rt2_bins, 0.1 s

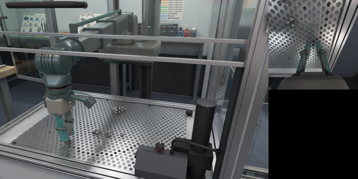R 812 75 29, 0 0 -100, 100 5 0, 19. Camera 1221 408 382, -88 -25 -39, -27 96 0

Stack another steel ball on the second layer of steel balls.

0 128 128 127 128 128 128 204
